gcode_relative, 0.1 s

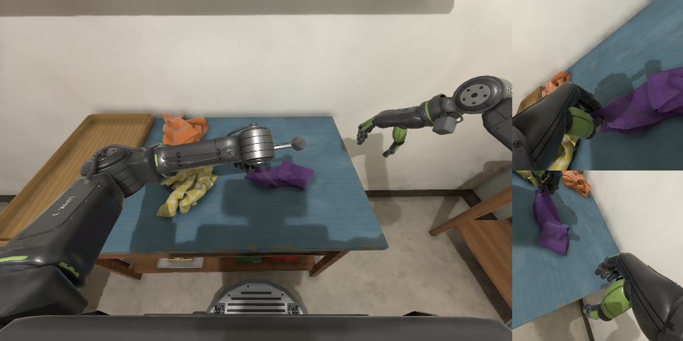R 496 -343 903, 0 0 -100, 71 71 0, 60, tips 15 9 124, 21 84 125, 4 84 125, -13 85 122, -28 86 109. L 470 17 835, -1 5 -100, -98 -22 0, 1, tips 16 -43 122, 20 -58 124, 4 -58 125, -12 -55 122, -28 -57 109. Base. Head 0 51. Camera 98 -2 1292, 62 0 -78, 0 -100 0

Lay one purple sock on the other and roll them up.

T1 G91 G1 X0.0 Y0.0 Z0.0 A0.0 B0.0 C0.0 S59.9
T2 G91 G1 X2.3 Y-10.0 Z9.4 A0.8 B0.5 C-0.7 S0.0
